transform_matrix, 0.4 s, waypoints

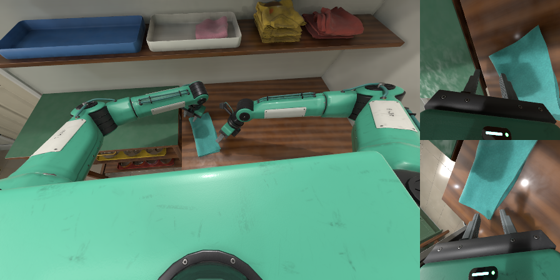R 438 -98 835, -8 41 -91, 69 -63 -35, 44. L 582 52 837, 13 28 -95, -44 -84 -31, 44. Base. Camera 118 -8 1468, 44 -5 -90, -11 -99 0
right matrix: 0.718 0.692 -0.075 0.438 0.654 -0.633 0.415 -0.098 0.239 -0.347 -0.907 0.835; gripper: 0.044
left matrix: 0.888 -0.439 0.134 0.582 -0.459 -0.842 0.282 0.052 -0.011 -0.312 -0.950 0.837; gripper: 0.044
base: 0.000 0.000 0.000

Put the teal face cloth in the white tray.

right matrix: 0.376 0.923 -0.083 0.464 0.891 -0.336 0.303 -0.089 0.252 -0.188 -0.949 0.834; gripper: 0.048
left matrix: 0.628 -0.765 0.140 0.556 -0.777 -0.624 0.076 0.060 0.029 -0.157 -0.987 0.835; gripper: 0.048
